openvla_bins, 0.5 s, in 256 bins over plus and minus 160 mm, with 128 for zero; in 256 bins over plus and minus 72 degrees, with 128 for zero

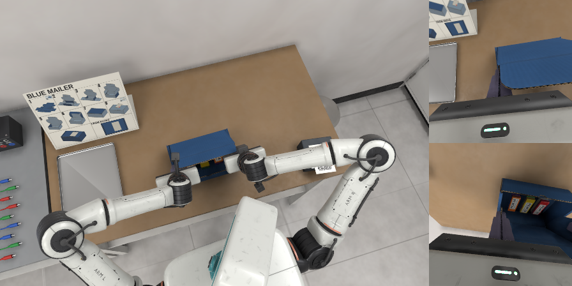R 73 28 1114, -17 -17 97, -95 29 -11, 2. L -137 89 1087, -17 -17 97, 95 -27 12, 2. Base. Camera 1181, 1 -37 -93

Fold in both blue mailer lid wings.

127 119 118 115 132 125 1 126 120 118 114 132 128 0 128 128 128
